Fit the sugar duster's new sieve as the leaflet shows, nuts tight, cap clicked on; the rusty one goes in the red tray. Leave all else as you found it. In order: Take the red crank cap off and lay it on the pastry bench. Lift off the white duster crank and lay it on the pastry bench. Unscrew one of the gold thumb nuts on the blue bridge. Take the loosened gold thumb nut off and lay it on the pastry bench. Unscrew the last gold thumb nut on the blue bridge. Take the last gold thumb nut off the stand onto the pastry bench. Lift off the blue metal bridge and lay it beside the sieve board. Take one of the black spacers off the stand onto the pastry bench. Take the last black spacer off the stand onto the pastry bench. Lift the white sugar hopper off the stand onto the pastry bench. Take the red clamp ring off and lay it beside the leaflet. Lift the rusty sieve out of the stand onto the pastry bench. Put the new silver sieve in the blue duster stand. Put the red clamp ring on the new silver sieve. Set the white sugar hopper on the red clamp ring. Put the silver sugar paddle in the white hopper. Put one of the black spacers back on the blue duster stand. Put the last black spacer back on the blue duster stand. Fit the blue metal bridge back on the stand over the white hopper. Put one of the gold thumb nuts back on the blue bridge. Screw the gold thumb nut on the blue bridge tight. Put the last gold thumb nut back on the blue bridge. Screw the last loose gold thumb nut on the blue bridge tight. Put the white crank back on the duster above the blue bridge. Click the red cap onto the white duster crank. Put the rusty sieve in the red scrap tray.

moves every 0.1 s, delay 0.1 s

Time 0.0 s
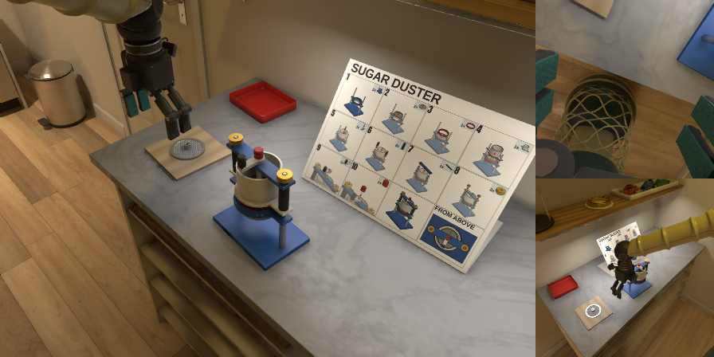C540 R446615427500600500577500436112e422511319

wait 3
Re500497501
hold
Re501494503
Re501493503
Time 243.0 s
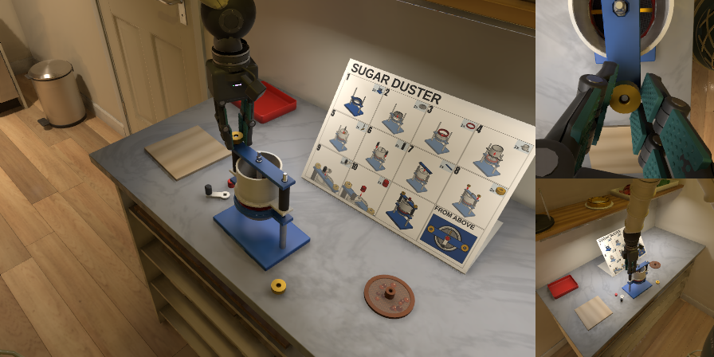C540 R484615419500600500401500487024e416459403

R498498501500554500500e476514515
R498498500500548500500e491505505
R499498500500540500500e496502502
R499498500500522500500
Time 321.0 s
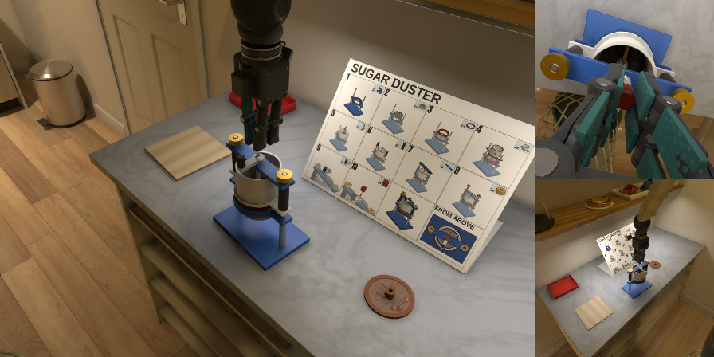C540 R497607405500600500564500423013e458444362

R497504499
R494509499
R495510499
R498507500
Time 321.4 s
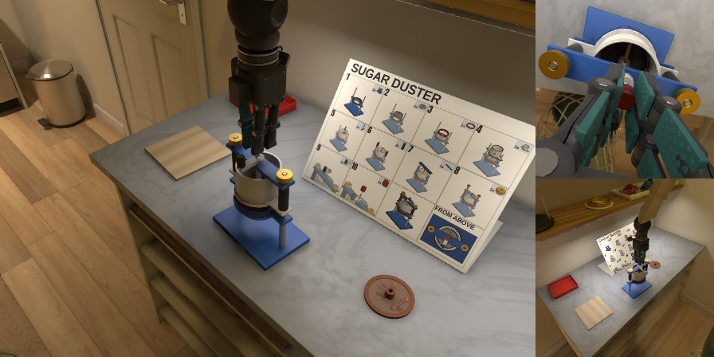C540 R496609405500600500564500423013e458445363

R499506500
R499506500
R499506500
R499506500
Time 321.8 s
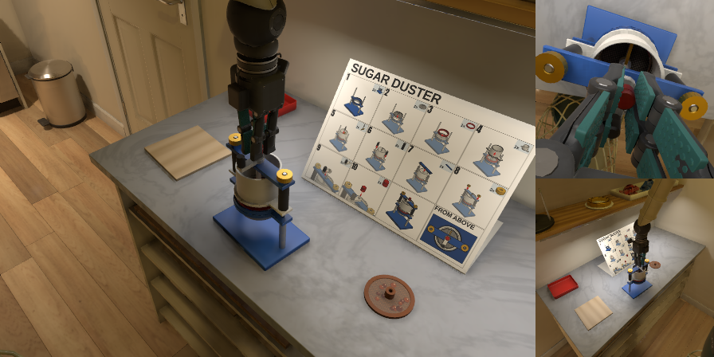C540 R495613405500600500564500423013e460447365

R500506500
R500506500
R499507500
R499509500
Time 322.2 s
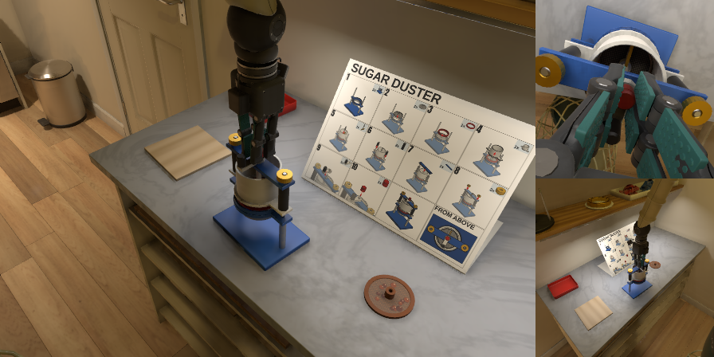C540 R495614405500600500564500423013e461448366

hold
hold
R500506500
R499502499
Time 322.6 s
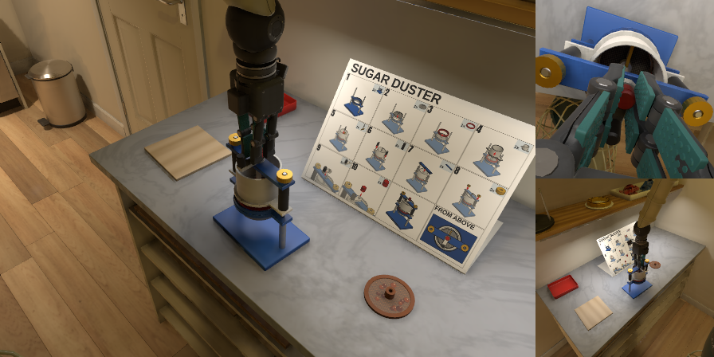C540 R495614405500600500564500423013e461448367

R499500499
R499498499
R499498499500500500500
hold
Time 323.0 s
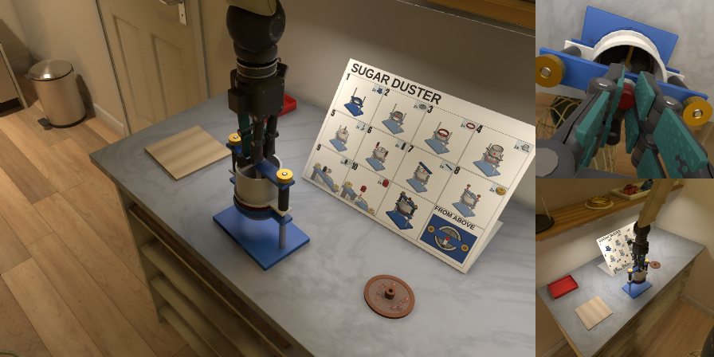C540 R495614405500600500564500423013e461447366

hold
hold
R499500500
R499502500
hold
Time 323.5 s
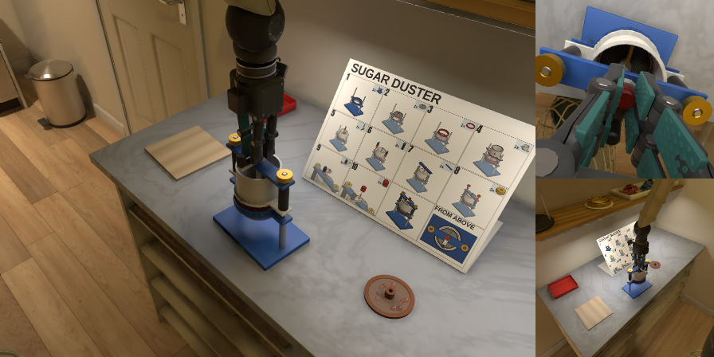C540 R495614405500600500564500423013e461448367

hold
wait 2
R499501500500500500531
hold
hold
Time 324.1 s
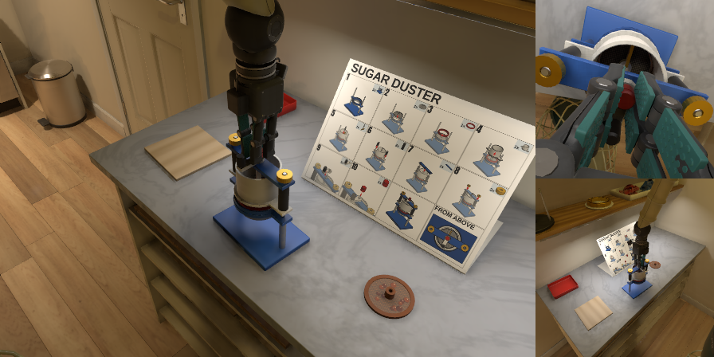C540 R495614405501600500564500423013e461448367

hold
hold
hold
hold
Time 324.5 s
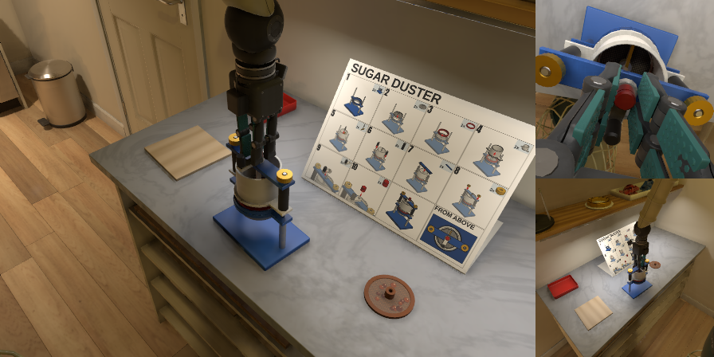C540 R495614405501600500564500423042e461448367

hold
R500494500
R500484500
R504481497
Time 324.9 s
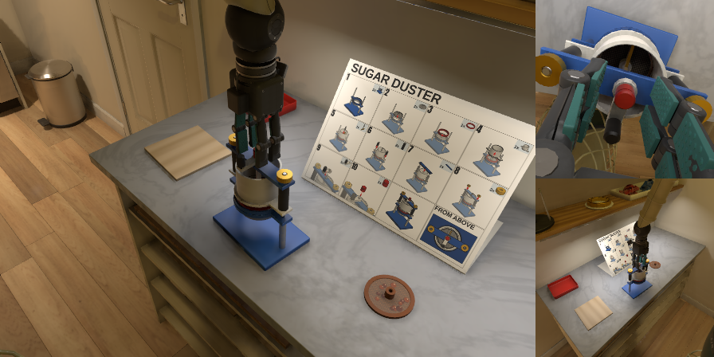C540 R495613405500600500564500423044e460447366

R513485492
R524492484
R535499478
R541503474
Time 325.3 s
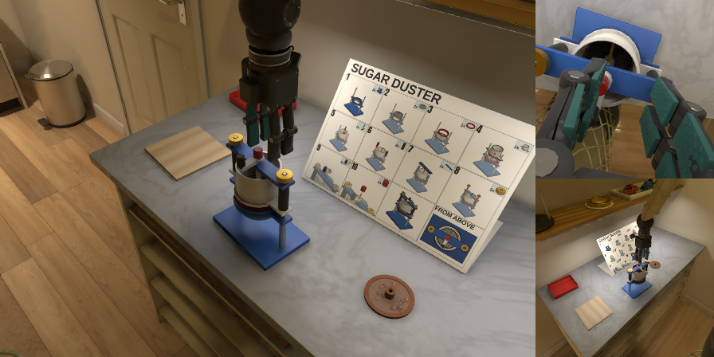C540 R505607399500600500564500423044e463445357

R541505473
R539508473
R539510472
R539513472
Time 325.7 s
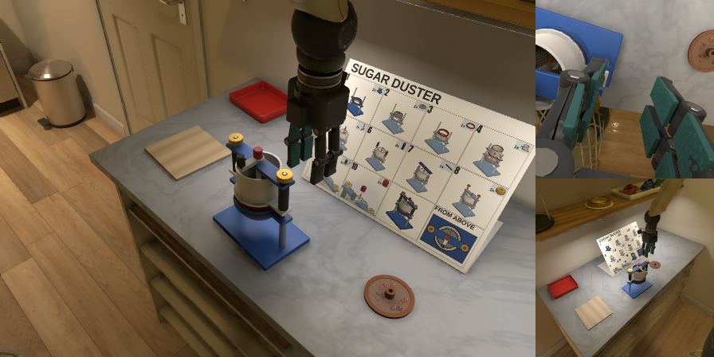C540 R522611386500600501564501423044e476449348

R540517472
R539521473
R536523475
R533527478
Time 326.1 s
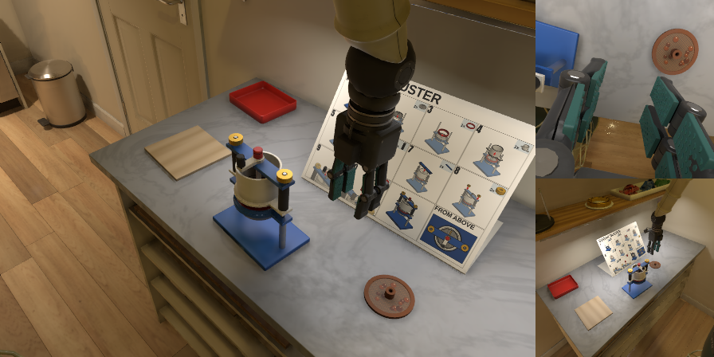C540 R539620374500600501564501423044e490457341

R530531480
R526536482
R521541486
R518544490
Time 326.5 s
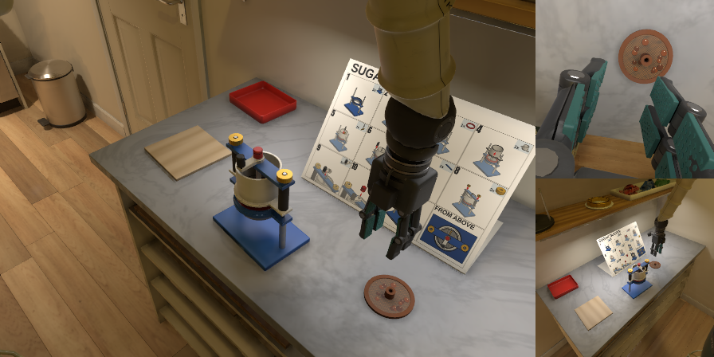C540 R550633367500600500564500423044e500466339

R514545493
R509540495
R503532497
R500519499
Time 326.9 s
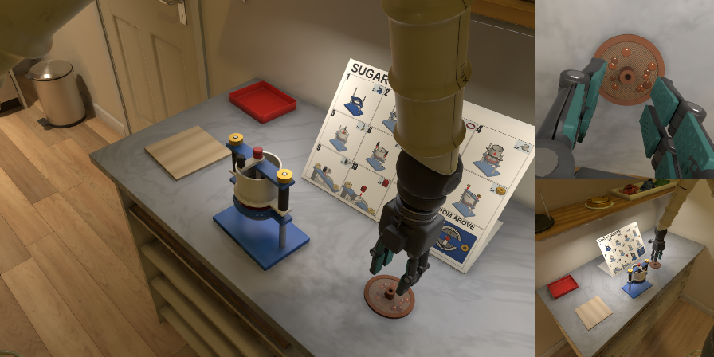C540 R556653364500600500564500423044e514484341

R498507499
hold
hold
hold
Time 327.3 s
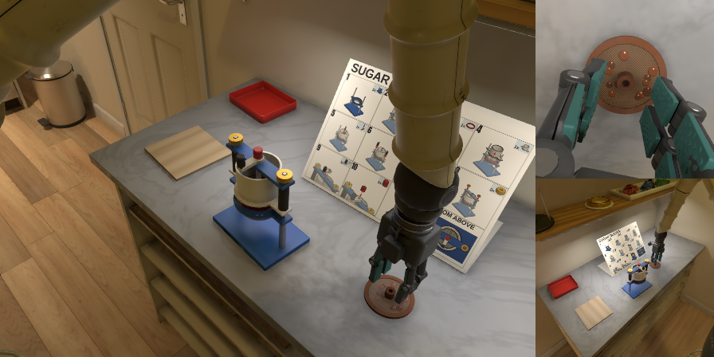C540 R556655363500600500564500423044e515486342

hold
R501510500
R502519500
R501520500
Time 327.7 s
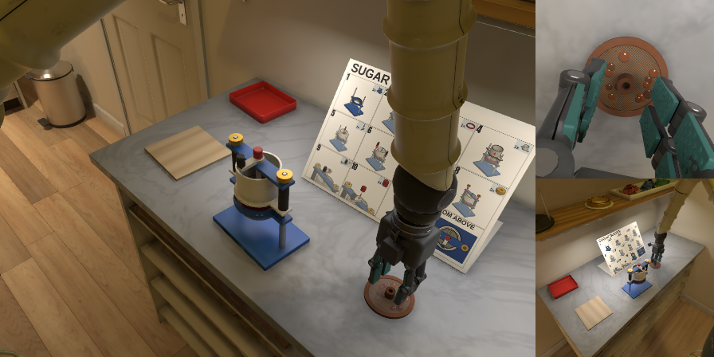C540 R556659363500600500564500423044e517489343

R500515501
R499507500
R499501500
R499499500500500500500
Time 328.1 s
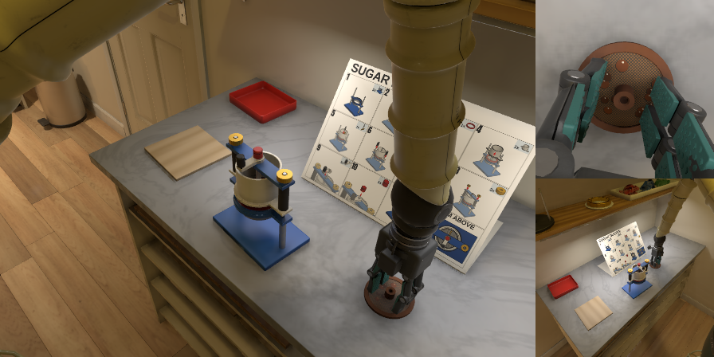C540 R556663363500600500564500423044e518493344

hold
R499499500500500500463
hold
hold
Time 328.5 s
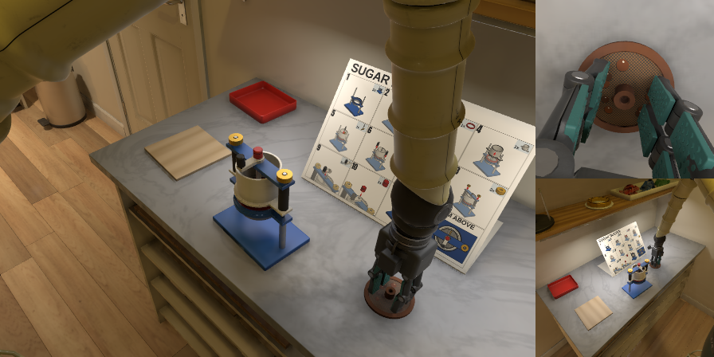C540 R556663363500600500564500423018e518493343

hold
hold
R500495501
R499489501
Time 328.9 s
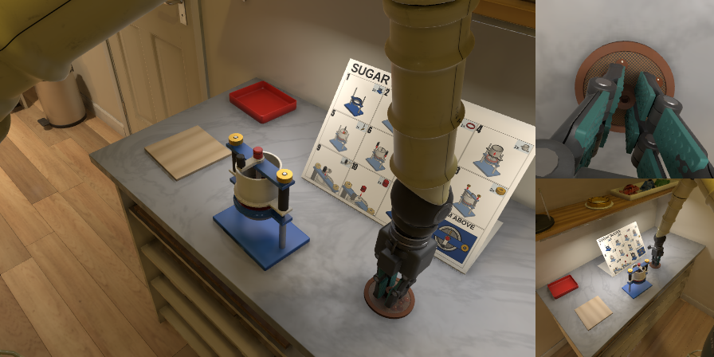C540 R556663364500600500564500423013e518492343

R499480500
R499474499e491481490
R499475500
R499481501
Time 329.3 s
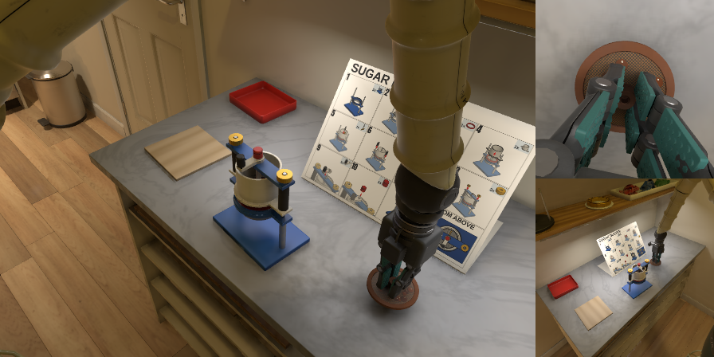C540 R556653364500600500564500423013e515485340

R500490501
R500497500
hold
hold
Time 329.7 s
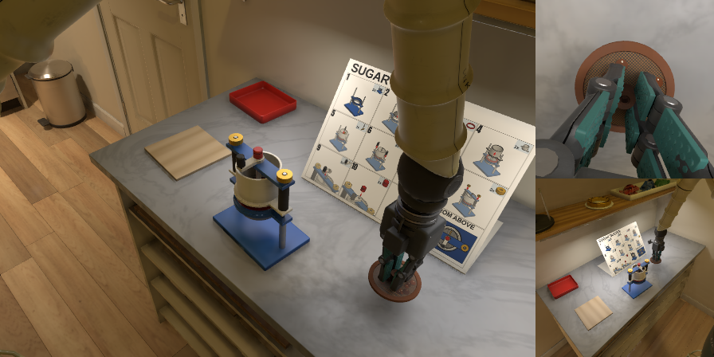C540 R556651364500600500564500423013e513483340

hold
R499499500
R499499500
hold
hold
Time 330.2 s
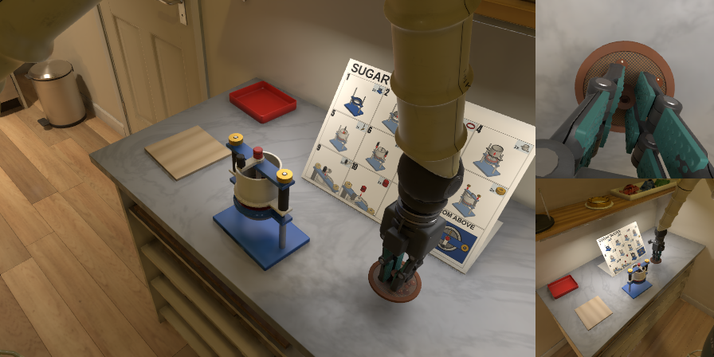C540 R556651364500600500564500423013e513483340

R492495512500503500500
R485492524500507500500
R478489535499510500500
R473488542500512500500
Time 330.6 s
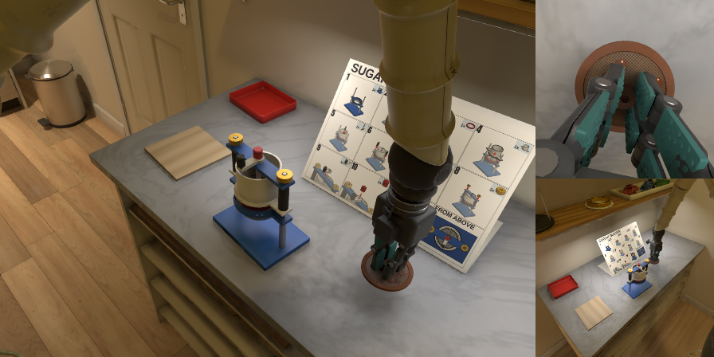C540 R551649373500600500556500417013e509480349

R471488544500513500500
R471490543500513500500
R473492543500514500500
R474494544501515500500
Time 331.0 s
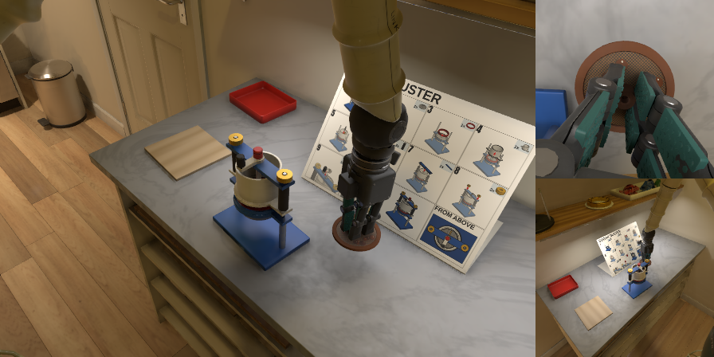C540 R541645390500600499541499409013e501477362

R473496544501516501500
R472495545501516501500
R471495545500517500500
R472495545500517500500
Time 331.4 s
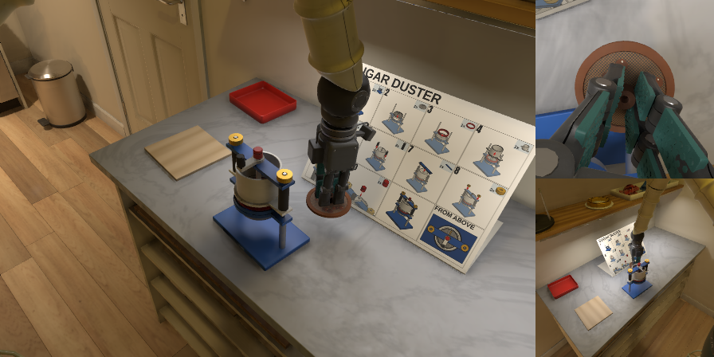C540 R528643412500600500514500401013e485476384

R473497545500517500500
R475499545501517500500
R476500544501517500500
R476499543500518500500
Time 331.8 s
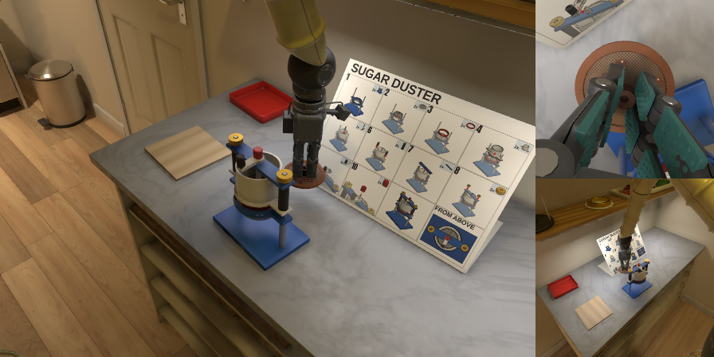C540 R517642431500600500488500401013e470478399

R476499545500518500500
R475500547501518500500
R476501549501518500500
R478502549500517500500
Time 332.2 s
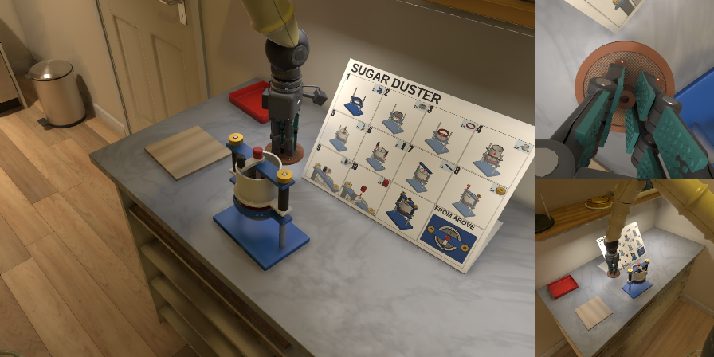C540 R507642452500600500461500408013e454484414

R481502549500517500500
R483503549501518500500
R484505548501517500500
R485506547501517500500
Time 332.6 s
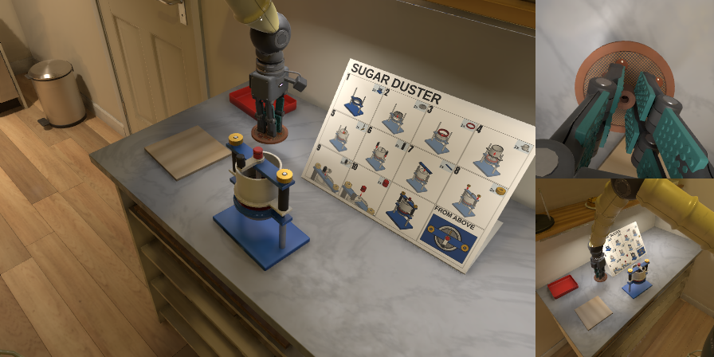C540 R500644471500600500441499420013e442491423

R486506548501517499500
R487505550501516499500
R489505551500515500500
R493506551501515500500
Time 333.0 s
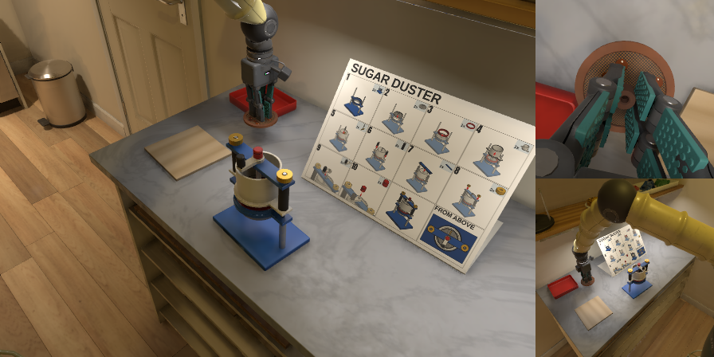C540 R494647495500600499421499439013e429508434

R498507550501515500500
R500508550501514500500
R503508550501513499500
R506508549501512499500
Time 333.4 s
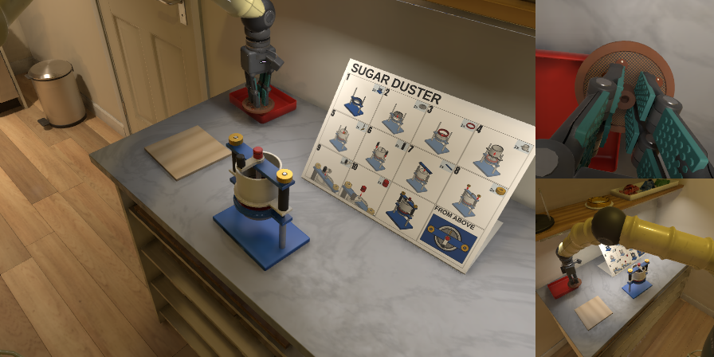C540 R494650517500600499410499457013e429527440

R508506539501509500500
R508504527501506500500
R506500514
R503499504
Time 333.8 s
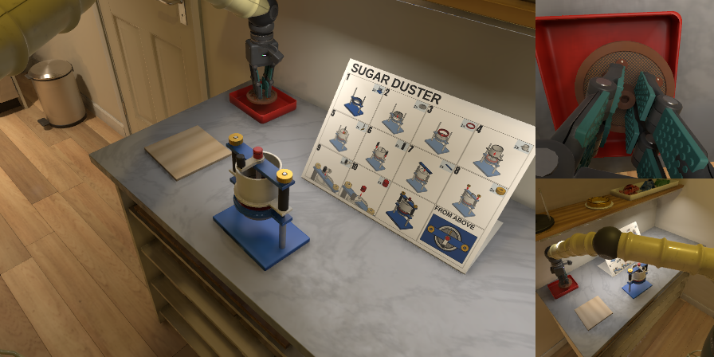C540 R496652530499600499406499467013e436542441

hold
hold
hold
R501499499500501500500
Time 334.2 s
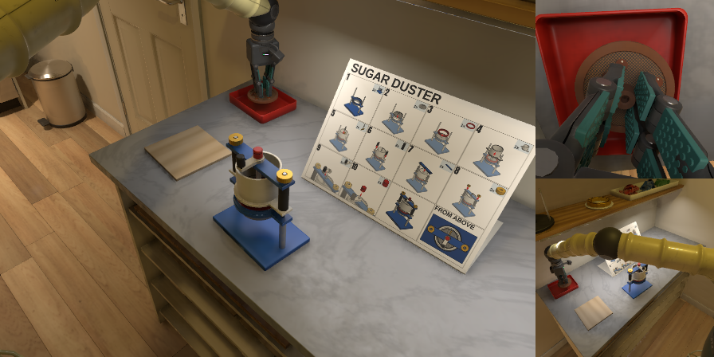C540 R496652530500600500406500466013e436542441

R501499499
hold
hold
R501510499
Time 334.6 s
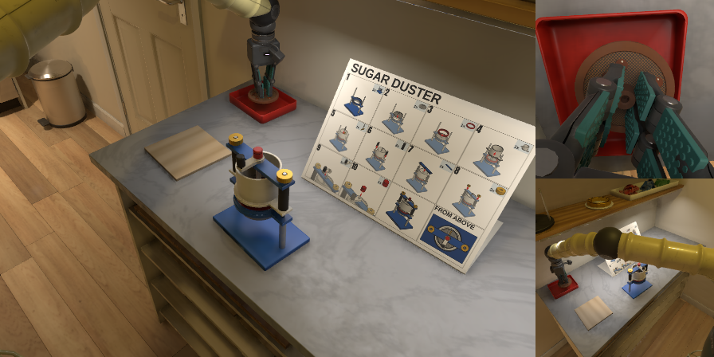C540 R497652530500600500405500467013e436542441

R501519499
R501521499
R502516500
R501512499
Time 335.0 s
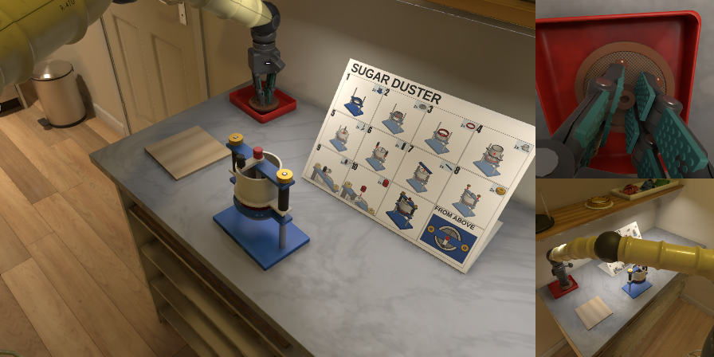C540 R498660530500600499405499467013e438548441

R500507499
R499504499
hold
hold
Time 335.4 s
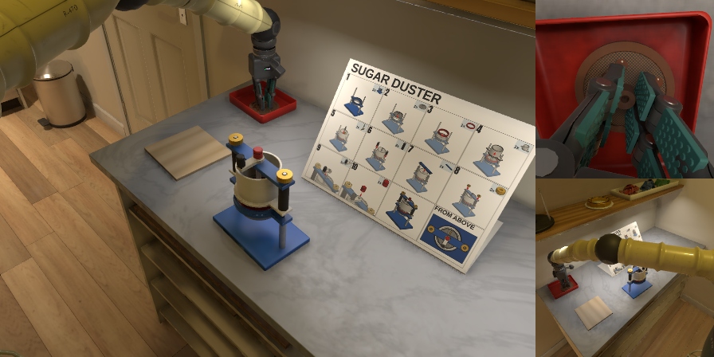C540 R497662530500600500405500467013e438549441

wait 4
R499499500
hold
hold
hold
R500500500500500500530
hold
hold
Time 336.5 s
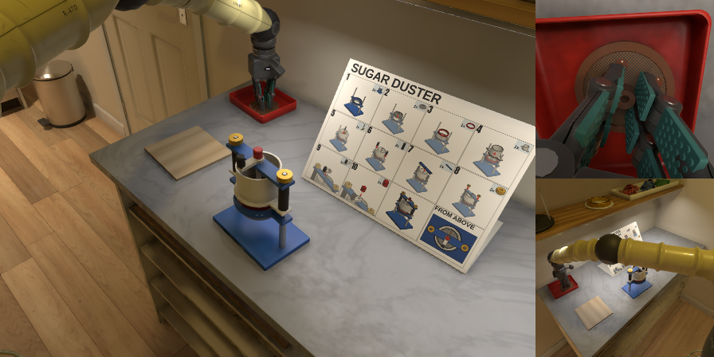C540 R497662530500600500405500467017e438549441

hold
hold
hold
R499494499
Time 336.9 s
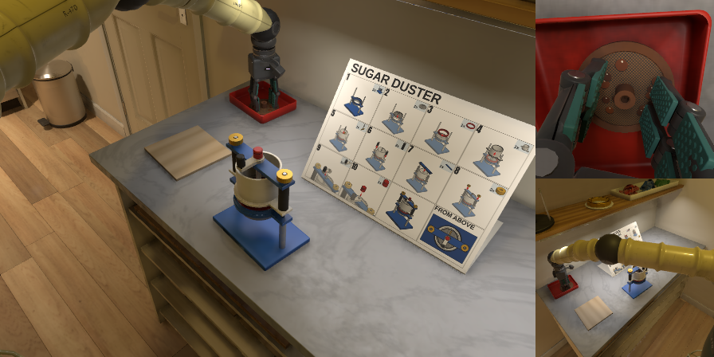C540 R497662530500600500405500467043e438550441

R499484499
R499477491
R500476477
R499478463
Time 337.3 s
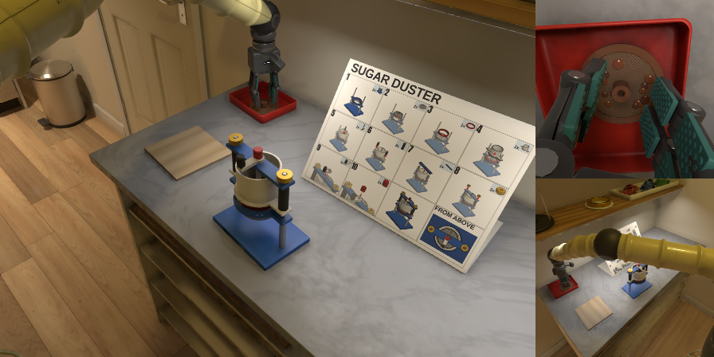C540 R497655525500600500405500467044e435538441

R498481456
R499483451e483453492
R500485450
R500487450
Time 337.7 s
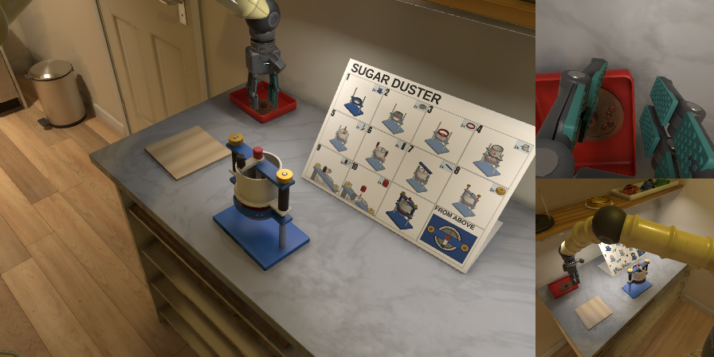C540 R497647505500600501405500467044e428517437

R501487451
R501489456
R499492465
R499496478499499500500
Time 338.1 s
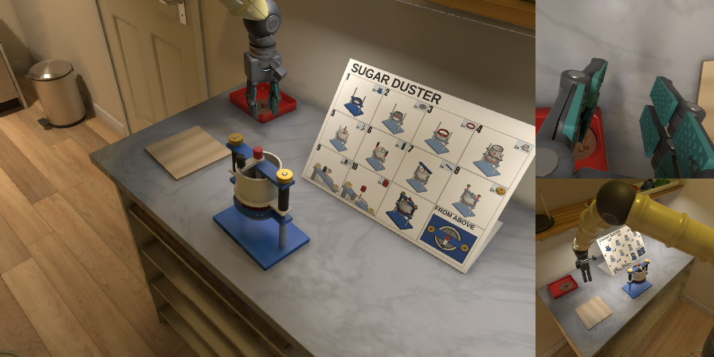C540 R497643486500600501405500467044e427502432

R500498491
hold
R500500500
hold
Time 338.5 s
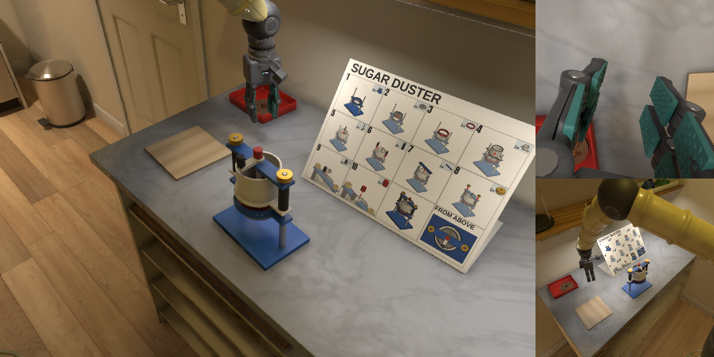C540 R497642484500600500406500467044e427501431

hold
hold
hold
hold
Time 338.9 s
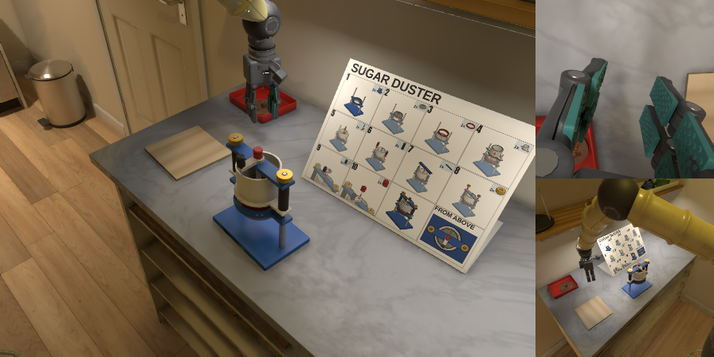C540 R497642484500600500406500467044e427501431

hold
hold
hold
hold
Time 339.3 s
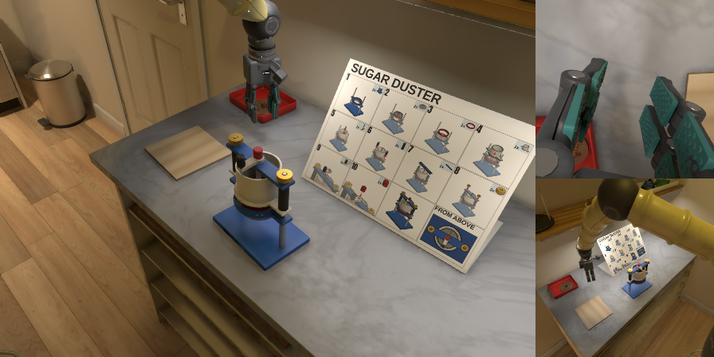C540 R497642484500600500406500467044e427501431

done
